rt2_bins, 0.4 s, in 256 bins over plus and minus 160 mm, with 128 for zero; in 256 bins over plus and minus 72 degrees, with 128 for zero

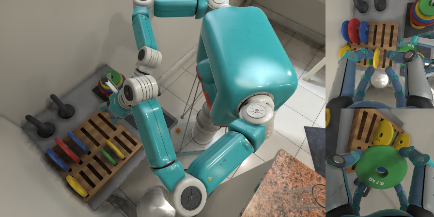R 469 97 962, 49 48 -72, 75 18 63, 86, tips 0 -48 123, 52 0 123, 0 51 123, -47 0 123. L 504 172 1068, 49 -22 -85, -5 -97 22, 34, tips 0 24 123, 24 0 123, 0 -24 123, -24 0 123. Base. Camera 382 499 1670, -7 -47 -88, -99 11 2

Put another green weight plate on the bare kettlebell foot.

0 108 119 120 112 147 125 112 128 128 128 128 128 128 128 128 128 128 128 128 130 153 90 124 133 124 186 128 128 128 128 128 128 128 128 128 128 128 128 128 128 128
